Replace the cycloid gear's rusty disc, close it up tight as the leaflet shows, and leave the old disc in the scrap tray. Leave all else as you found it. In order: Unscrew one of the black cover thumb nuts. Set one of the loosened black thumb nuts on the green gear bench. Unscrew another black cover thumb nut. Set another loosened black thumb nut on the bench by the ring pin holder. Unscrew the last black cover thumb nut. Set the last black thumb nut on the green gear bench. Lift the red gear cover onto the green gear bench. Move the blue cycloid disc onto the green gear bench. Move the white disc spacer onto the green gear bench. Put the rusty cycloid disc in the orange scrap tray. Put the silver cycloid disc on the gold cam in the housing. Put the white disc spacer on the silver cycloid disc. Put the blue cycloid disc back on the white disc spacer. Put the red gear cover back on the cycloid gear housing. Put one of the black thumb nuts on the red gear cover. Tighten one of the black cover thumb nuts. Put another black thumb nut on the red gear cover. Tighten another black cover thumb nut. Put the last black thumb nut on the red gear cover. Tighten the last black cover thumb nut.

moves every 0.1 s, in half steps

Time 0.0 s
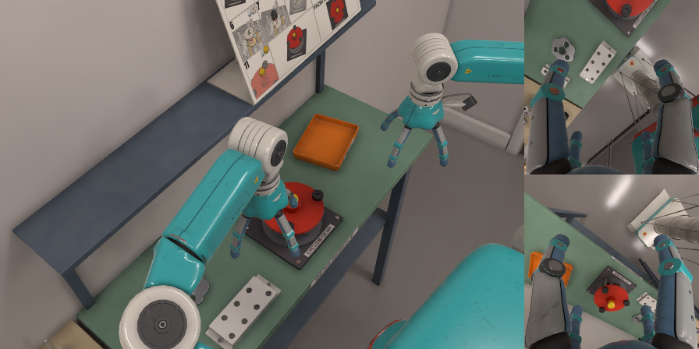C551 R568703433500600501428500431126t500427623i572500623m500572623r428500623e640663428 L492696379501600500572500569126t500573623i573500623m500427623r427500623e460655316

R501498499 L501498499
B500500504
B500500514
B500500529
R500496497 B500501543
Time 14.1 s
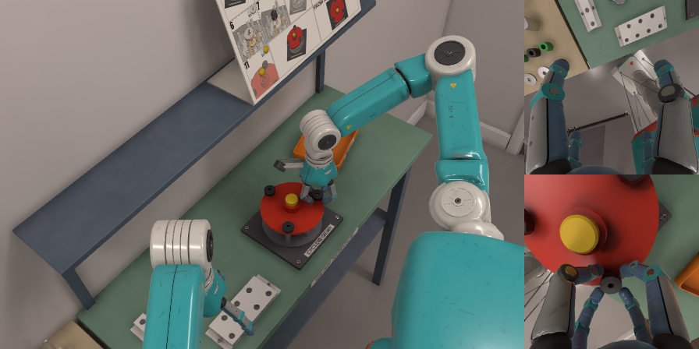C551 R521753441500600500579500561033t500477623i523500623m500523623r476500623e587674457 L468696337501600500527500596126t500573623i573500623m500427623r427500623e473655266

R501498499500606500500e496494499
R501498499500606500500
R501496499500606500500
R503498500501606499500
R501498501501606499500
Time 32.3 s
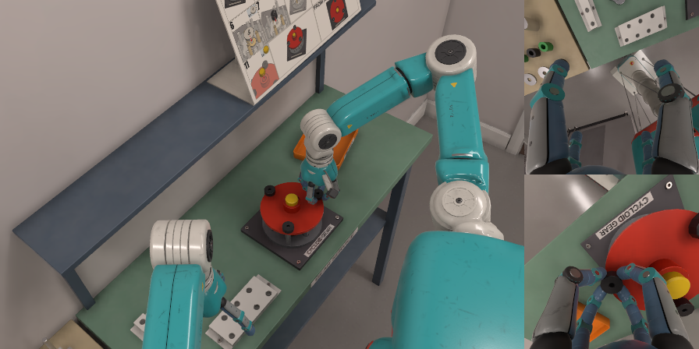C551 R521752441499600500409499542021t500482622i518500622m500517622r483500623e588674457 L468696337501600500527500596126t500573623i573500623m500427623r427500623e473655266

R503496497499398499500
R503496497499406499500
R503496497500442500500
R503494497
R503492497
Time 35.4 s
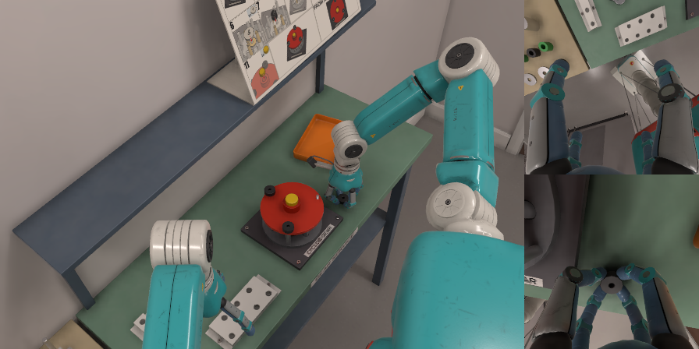C551 R539774452500600499594500535021t500482622i518500622m500517622r483500623e596675456 L468696337501600500527500596126t500573623i573500623m500427623r427500623e473655266

Rm502480488r520499489
Rm502480488r520499489
Ri478499488m502480489r520499489
Rt500511494i483499491m502485492r515499492
Rt500504499i494500498m501494498r505500498
R501498499t500499500i501500500m500501500r499500500
Rt500498500i502500500m500502500r498500500
R503496500t500497500i503500500m500503500r497500500
R503492500t500496500i504500500m500504500r496500500
R500484500500504500500t500494500i506500500m500507500r493500500
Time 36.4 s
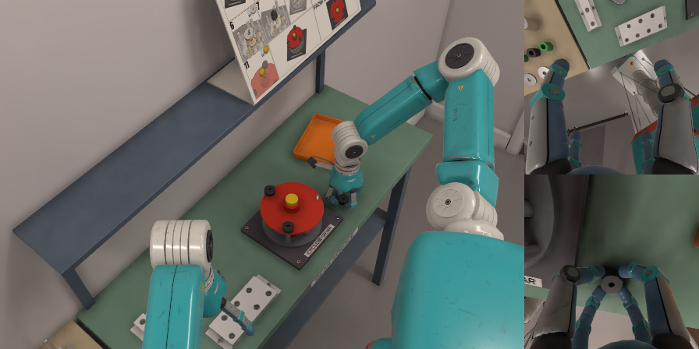C551 R539773452500600499594500535028t500478623i522500623m500520623r480500623e596675456 L468696336501600500527500596126t500573623i573500623m500427623r427500623e473655266

R496460496500524500500
R489438488501546499500i503500500r495500500
R477424477501568499500
R464418465500584500500
R455426457500594500500
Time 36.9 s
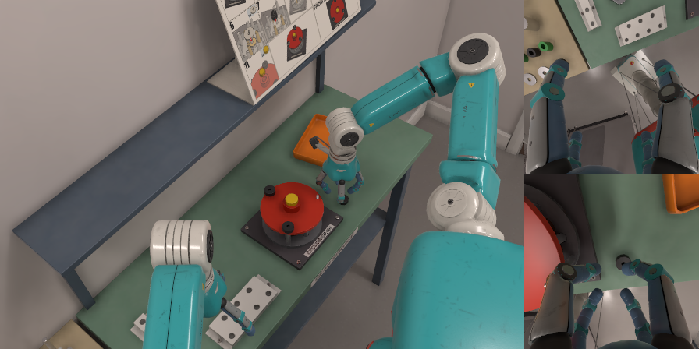C551 R534757447500600500599500486039t500473623i526500623m500526623r474500623e599671454 L468696336501600500527500596126t500573623i573500623m500427623r427500623e473655266

R449438449501598499500
R446450447501598499500
R441460446500596500500
R438470443500596500500
R434478439500598500500e411520510
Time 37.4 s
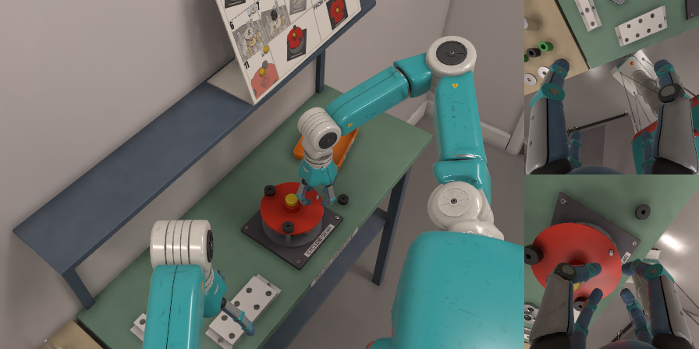C551 R518744432500600500549500413039t500473623i526500623m500526623r473500623e584676458 L468696336501600500527500596126t500573623i573500623m500427623r427500623e473655266

R430494438501596499500e404518506
R431510439501592499500
R449532455500576500500
R470544474501556501500
R489538488501532501500
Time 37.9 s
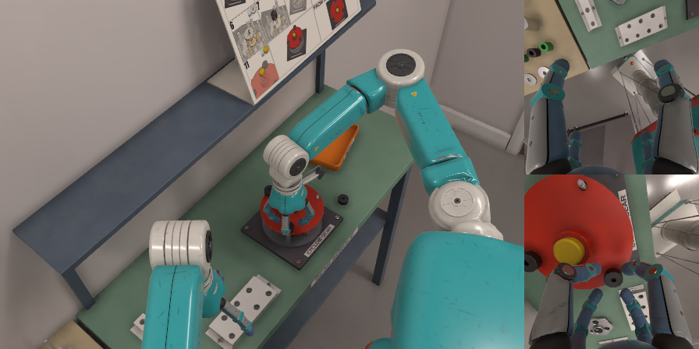C551 R502750419501600500476500403039t500473623i526500623m500526623r473500623e562682458 L468696336501600500527500596126t500573623i573500623m500427623r427500623e473655266

R500522497
R503508500
R503502500
hold
hold
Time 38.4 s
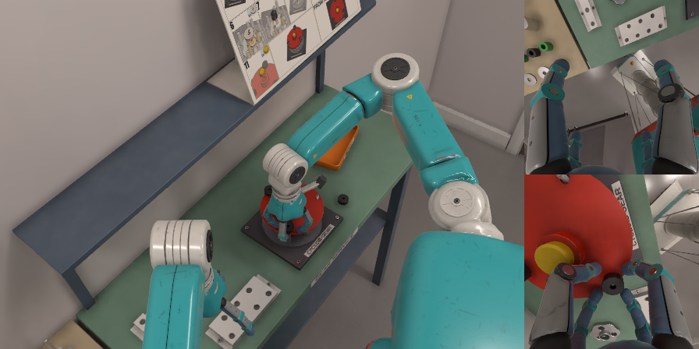C551 R502753418500600500471501404039t500473623i526500623m500526623r473500623e561684458 L468696336501600500527500596126t500573623i573500623m500427623r427500623e473655266

R501496499499500501500t500503500i497500500m500497500r504500500
R501496496t500504500i496500500m500496500
Ri496500500r504500500
R501496499500498500500t500504500i496500500m500496500r505500500
R503496500500496500500t500504500i496500500m500496500
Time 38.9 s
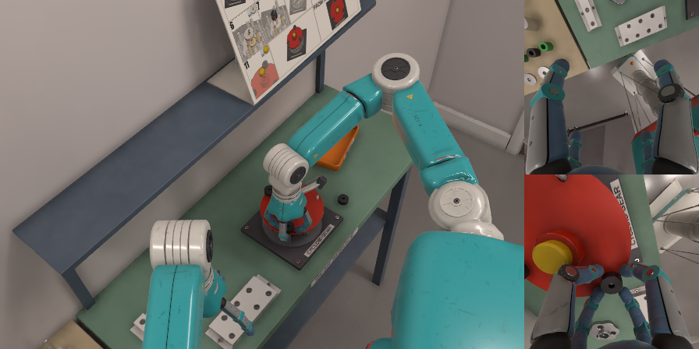C551 R502753418500600500472500404031t500478623i522500623m500522623r478500623e561684458 L468696336501600500527500596126t500573623i573500623m500427623r427500623e473655266

R503498500500494500500t500504500i496500500m500496500r505500500
R500498500500488500500t500504500i496500500m500496500r505500500
R500498500500476500500t500502500i496500500m500496500r501500500
R501498499499444501500t500505498i492500497m500492497r508500497
R501498499499410501500t500517491i475500485m500476486r525500485
